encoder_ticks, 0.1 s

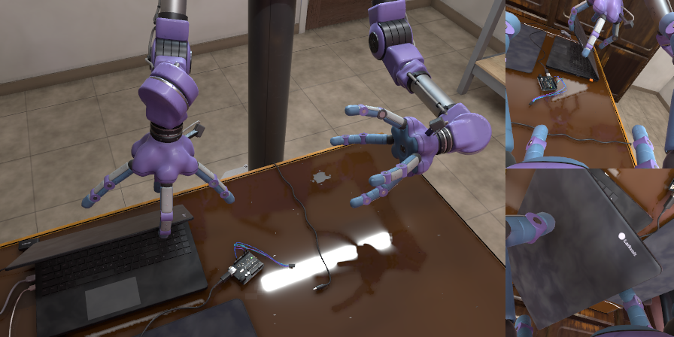R joints 32 11 87 54 -142 48, 664 -394 170, 15 -20 -97, 99 4 15, 118, tips 0 -67 179, 146 0 157, -1 70 179, -145 0 158. L joints 30 4 64 -127 111 -144, 659 30 226, 2 -100 -7, -38 -7 92, 195, tips 0 110 179, 110 0 179, 0 -109 179, -110 0 179. Camera 1271 -327 904, -67 14 -73, 20 98 1
2410,2177,3041,2664,438,2595,118,0,-67,179,146,0,157,-1,70,179,-145,0,158,2391,2091,2772,607,3306,406,195,0,110,179,110,0,179,0,-109,179,-110,0,179

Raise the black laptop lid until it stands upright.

2391,2183,3084,2683,415,2621,103,0,-67,179,146,0,157,0,62,178,-146,0,157,2390,2091,2773,607,3306,407,195,0,110,179,110,0,179,0,-110,179,-110,0,179
